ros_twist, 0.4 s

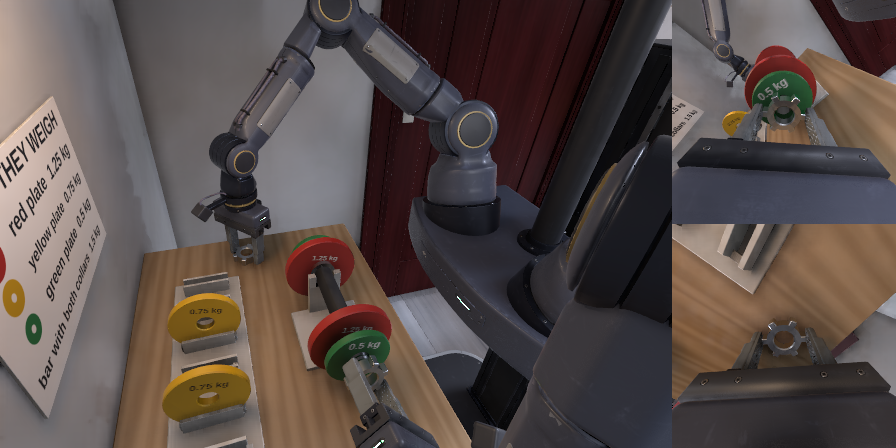R 518 -226 15, 0 1 -100, 66 -75 -1, 57. L 402 169 86, 0 -99 -14, -63 11 -77, 57. Base. Camera 542 418 521, -27 -78 -57, -95 30 4

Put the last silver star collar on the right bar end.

right_twist: {linear: {x: -0.033, y: 0.026, z: 0.106}, angular: {x: 0.85, y: 0.01, z: -0.02}}
right_gripper: {position: 0.048}
left_twist: {linear: {x: 0.000, y: 0.000, z: 0.000}, angular: {x: 0.00, y: 0.00, z: 0.00}}
left_gripper: {position: 0.048}
cmd_vel: {linear: {x: 0.000, y: 0.000}, angular: {z: 0.000}}
